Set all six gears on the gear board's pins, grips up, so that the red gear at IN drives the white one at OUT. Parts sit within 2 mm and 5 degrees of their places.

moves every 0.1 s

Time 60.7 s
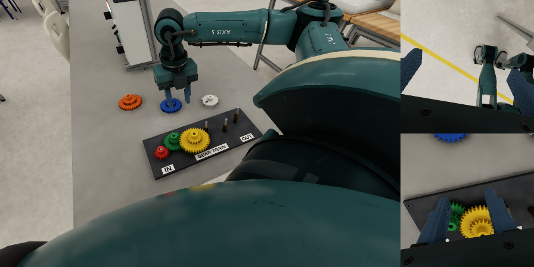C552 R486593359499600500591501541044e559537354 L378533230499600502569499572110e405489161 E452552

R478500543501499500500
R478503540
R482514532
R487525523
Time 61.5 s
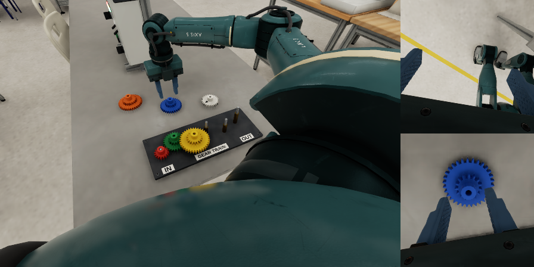C552 R475603382499600500591501542044e544541357 L378533230499600502569499572110e405489161 E452552

R500501500500500500500
hold
R500501500500500500495
R501504500
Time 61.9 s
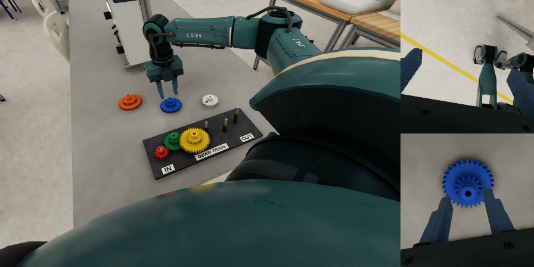C552 R475603382499600500591501542039e544541357 L378533230499600502569499572110e405489161 E452552

R501508501
R501511501
R501513500e500500500
R501513500
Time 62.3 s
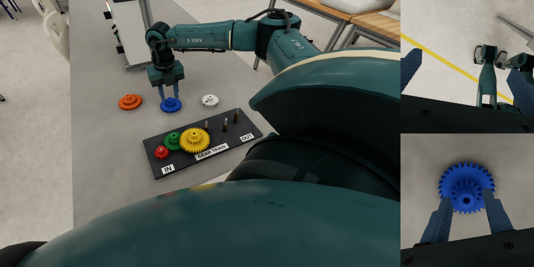C552 R475608382499600500591501542039e544542357 L378533230499600502569499572110e405488161 E452552

R500510500
R499506500
hold
hold
hold
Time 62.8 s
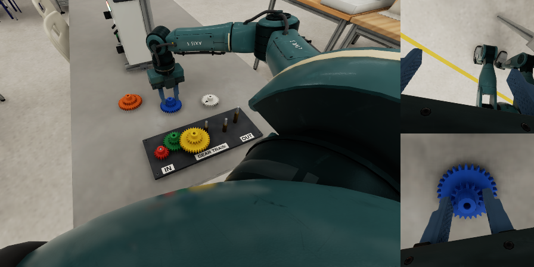C552 R475610382499600500591501542039e543542357 L378533230499600502569499572110e405488161 E452552

R501500500500500500495
hold
R500500500500500500495
R500500500500500500495
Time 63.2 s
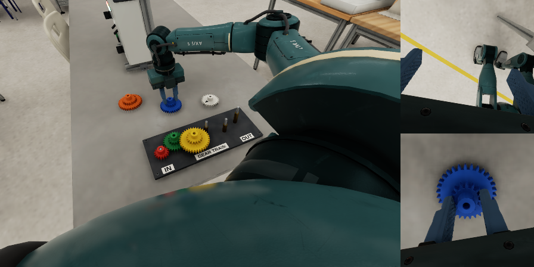C552 R475610382499600500591501542029e544542357 L378533230499600502569499572110e405488161 E452552

R500500500500500500495
R500500500500500500495
R500500500500500500495
R500500500500500500495
